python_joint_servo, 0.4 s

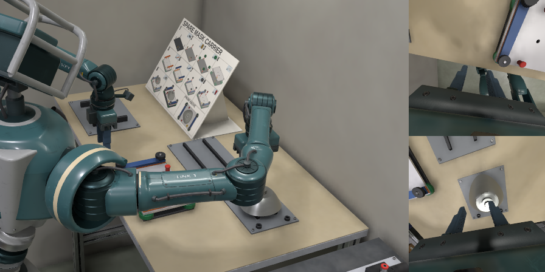R joints 93 44 -86 77 -89 96 -30, 546 -279 117, 0 1 -100, 90 -44 -1, 52. L joints 109 41 -108 117 -80 79 -131, 391 143 91, 0 0 -100, -40 -91 0, 43. Torso joints 353. Base. Camera -585 -1004 1002, 68 54 -50, 65 -76 6
right.servo_j([1.620, 0.764, -1.497, 1.350, -1.552, 1.681, -0.526])
right.gripper.move(0.052)
left.servo_j([1.904, 0.720, -1.885, 2.044, -1.388, 1.381, -2.290])
left.gripper.move(0.043)
torso.move(0.353)
base.move(0.000, 0.000, 0.000)

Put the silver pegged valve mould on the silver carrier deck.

right.servo_j([1.624, 0.764, -1.496, 1.251, -1.567, 1.679, -0.672])
